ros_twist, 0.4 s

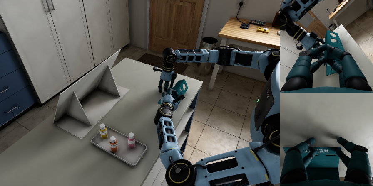R 555 -224 17, 0 0 -100, -6 -100 0, 54, tips 19 -35 131, 19 35 131, -19 35 131, -19 -35 131. L 476 -103 90, 13 -97 -22, -74 5 -67, 0, tips 19 3 131, 19 -6 131, -19 -8 131, -19 4 129. Base. Camera 269 655 757, 36 -67 -65, -89 -46 -1

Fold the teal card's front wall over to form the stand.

right_twist: {linear: {x: 0.000, y: 0.000, z: 0.000}, angular: {x: 0.00, y: 0.00, z: 0.00}}
right_gripper: {position: 0.054}
right_thumb: {thumb_x: 0.000, thumb_y: 0.000, thumb_z: 0.000}
right_index: {index_x: 0.000, index_y: 0.000, index_z: 0.000}
right_middle: {middle_x: 0.000, middle_y: 0.000, middle_z: -0.003}
right_ring: {ring_x: 0.000, ring_y: 0.000, ring_z: 0.000}
left_twist: {linear: {x: 0.052, y: -0.006, z: -0.028}, angular: {x: 0.21, y: 0.79, z: 0.09}}
left_gripper: {position: 0.000}
left_thumb: {thumb_x: 0.000, thumb_y: 0.000, thumb_z: 0.000}
left_index: {index_x: 0.000, index_y: 0.000, index_z: 0.000}
left_middle: {middle_x: 0.000, middle_y: 0.000, middle_z: 0.000}
left_ring: {ring_x: 0.000, ring_y: 0.000, ring_z: 0.000}
cmd_vel: {linear: {x: 0.000, y: 0.000}, angular: {z: 0.000}}
